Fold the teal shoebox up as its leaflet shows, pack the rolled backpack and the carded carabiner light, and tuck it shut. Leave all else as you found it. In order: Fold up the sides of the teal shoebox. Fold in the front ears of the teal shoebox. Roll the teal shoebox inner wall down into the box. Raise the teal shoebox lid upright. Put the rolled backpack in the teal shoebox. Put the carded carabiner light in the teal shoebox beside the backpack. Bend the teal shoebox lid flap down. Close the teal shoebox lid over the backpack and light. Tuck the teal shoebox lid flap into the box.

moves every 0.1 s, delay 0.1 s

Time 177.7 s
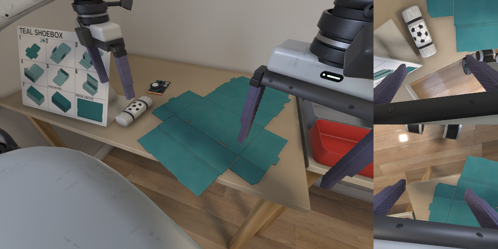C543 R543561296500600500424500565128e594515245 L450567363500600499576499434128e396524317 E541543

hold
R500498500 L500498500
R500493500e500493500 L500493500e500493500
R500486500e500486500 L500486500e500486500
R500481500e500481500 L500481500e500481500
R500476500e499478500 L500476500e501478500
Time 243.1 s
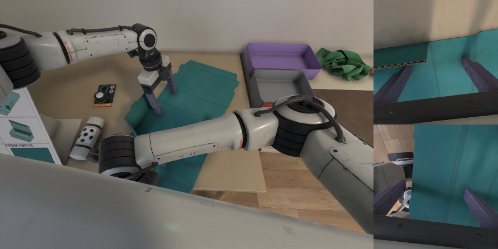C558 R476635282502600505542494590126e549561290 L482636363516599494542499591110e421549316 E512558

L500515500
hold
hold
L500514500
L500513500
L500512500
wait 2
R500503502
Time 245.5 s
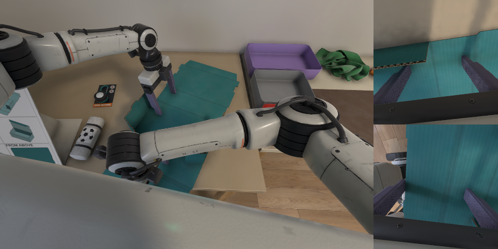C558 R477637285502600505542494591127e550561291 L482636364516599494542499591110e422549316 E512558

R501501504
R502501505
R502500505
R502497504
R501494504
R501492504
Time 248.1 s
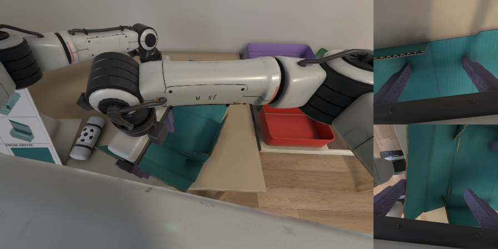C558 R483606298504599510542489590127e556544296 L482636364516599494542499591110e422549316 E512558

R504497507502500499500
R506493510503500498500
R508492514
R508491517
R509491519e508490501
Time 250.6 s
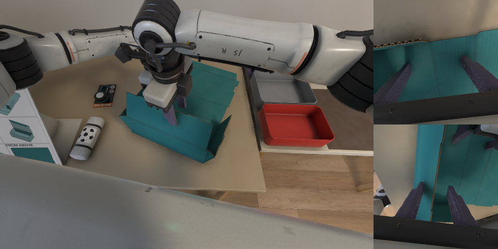C558 R495601324506599513542486590050e565538297 L482636364516599494542499591110e422550316 E512558

R500502501500500502497
R500502500500500504500
R499502498499500506494
R497502496498500508500
R497502495497500510494
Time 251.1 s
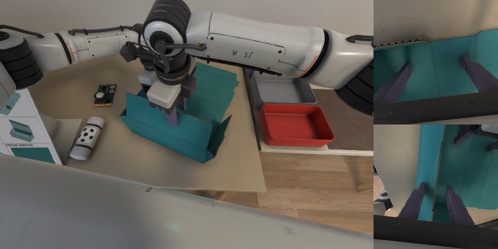C558 R495601323499599512543490590044e568540296 L482636364516599494542499591110e422550316 E512558

R497503494497500510500
R497502494497500510494
R496501493497500511500
R496501494497500511494
R496501494497500511500
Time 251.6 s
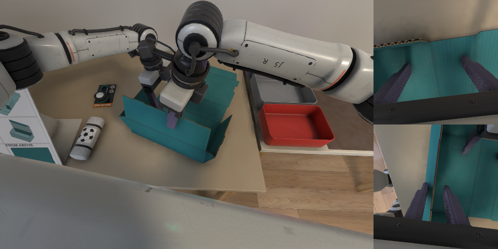C558 R493601318478597507543504590027e579546294 L482636364516599494542499591110e422550316 E512558

R496501494497500511494
R497501494497500510500
R498501494497500510494
R498501495498500509500
R498501497499500507495
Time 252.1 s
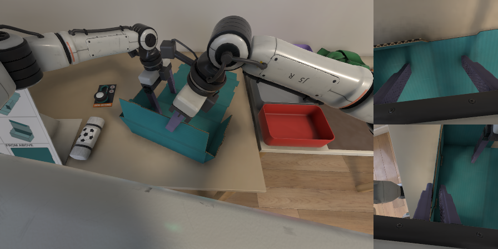C558 R491601314459591502542517589015e589553289 L482636364516599494542499591110e422550316 E512558

R498500499499500504500
R499500500499500502497
R499500499
R499500500499500500497
hold
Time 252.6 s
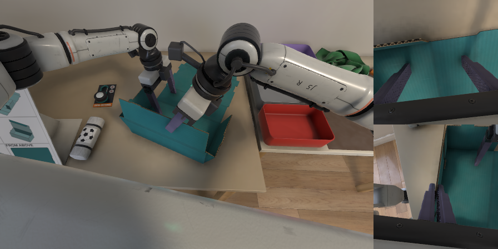C558 R490601313454589501541520589003e592556287 L482636364516599494542499591110e422550316 E512558

R499500501
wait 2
R500501502497500501500
R502501504494500503500
R502502505491500504500
R503503505490500505500
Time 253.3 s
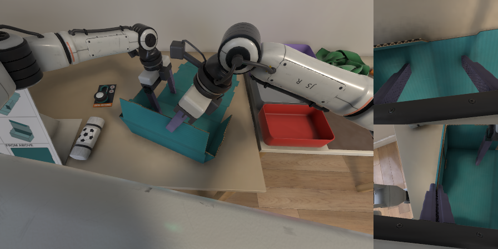C558 R491601313452588498541524588002e592557286 L482636364516599494542499591110e422550316 E512558

R502503505488500505500
R502504506488500506500
R502504506488500506500
R502505506487500506500
R502505505487500506500
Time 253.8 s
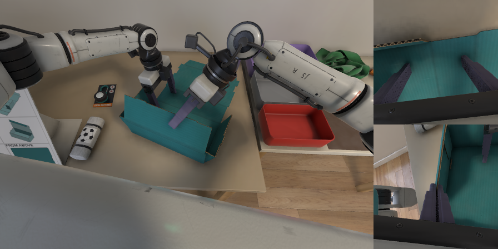C558 R492602316444580480537546581002e590561286 L482636364516599494542499591110e422550316 E512558

R502505505488500506500
R502505505488500505500
R502505505488500506500
R502506505487499506500
R501506504487499506500
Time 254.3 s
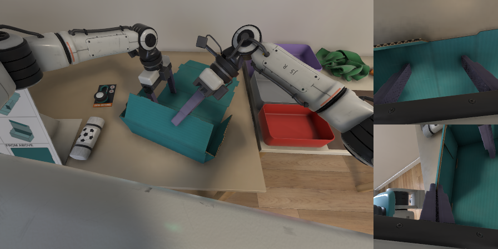C558 R493603319436567462531568567002e585564286 L482636364516599494542499591110e422550316 E512558

R501506504489500505500
R501506504490500504500
R501506503490500504500
R501505503490499504500
R501505503491499504500
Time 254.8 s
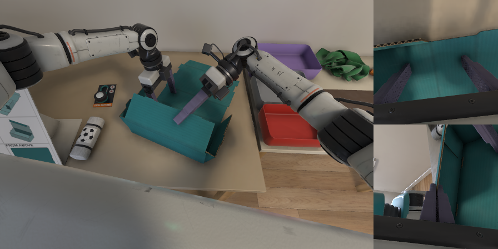C558 R494606321430550449523583550002e575566288 L482636364516599494542499591110e422550316 E512558

R500505503493499503500
R500504503495499502500
R500504502496499501500
hold
R499502501499499500500
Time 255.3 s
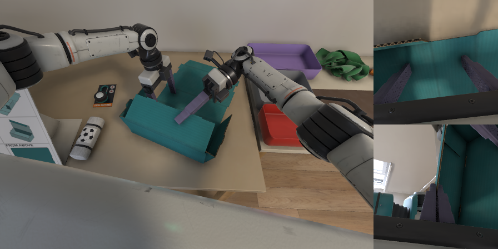C558 R495607322427539444518590539002e566565290 L482636364515599494542499591110e422550316 E512558

hold
R499502501
hold
L500512499
L500510499
L500506499
